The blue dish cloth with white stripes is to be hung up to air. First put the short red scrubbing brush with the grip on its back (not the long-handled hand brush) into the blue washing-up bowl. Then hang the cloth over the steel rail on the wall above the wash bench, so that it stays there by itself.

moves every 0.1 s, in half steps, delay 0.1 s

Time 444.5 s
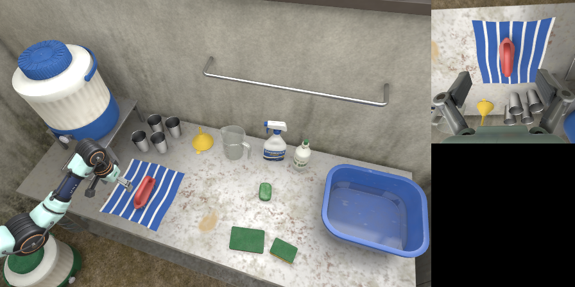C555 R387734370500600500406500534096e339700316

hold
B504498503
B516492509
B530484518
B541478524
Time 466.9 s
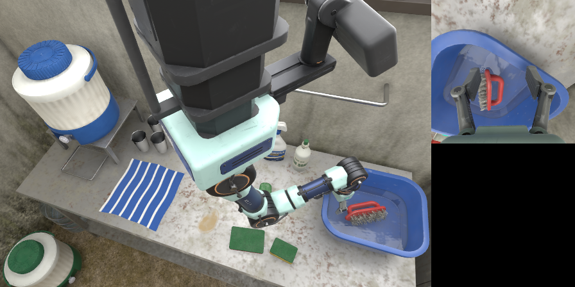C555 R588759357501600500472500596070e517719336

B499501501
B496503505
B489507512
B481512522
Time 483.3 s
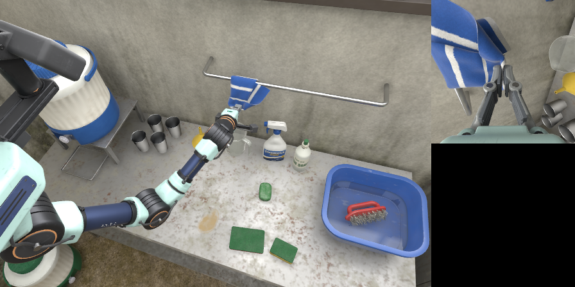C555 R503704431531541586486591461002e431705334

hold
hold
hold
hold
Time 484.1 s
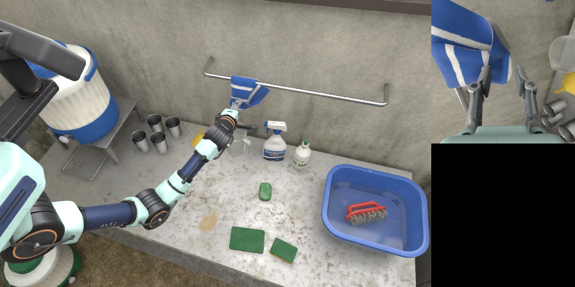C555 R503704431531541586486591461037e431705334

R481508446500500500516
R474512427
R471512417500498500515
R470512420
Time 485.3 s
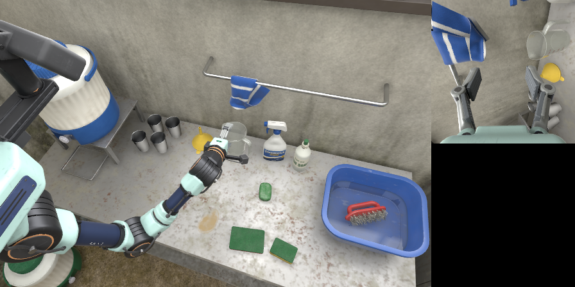C555 R494707403531541586486591461070e418717316

hold
hold
hold
hold
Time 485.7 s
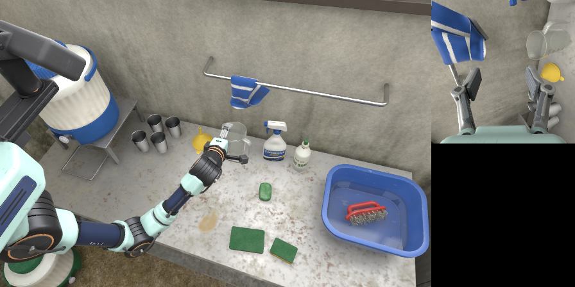C555 R493708403531541586486591461070e418717316

hold
hold
hold
hold
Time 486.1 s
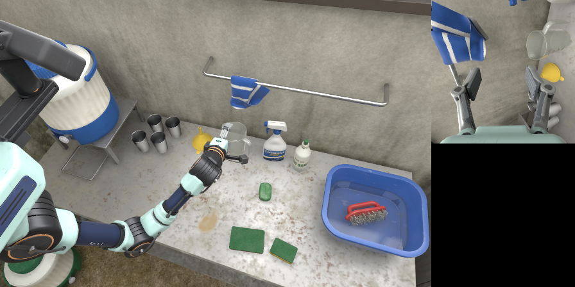C555 R493708403531541586486591461070e418717316

hold
hold
hold
hold
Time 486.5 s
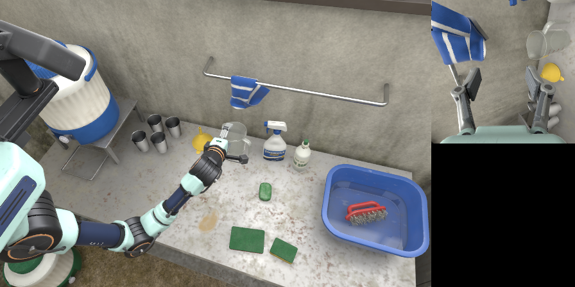C555 R493708403531541586486591461070e418717316

done
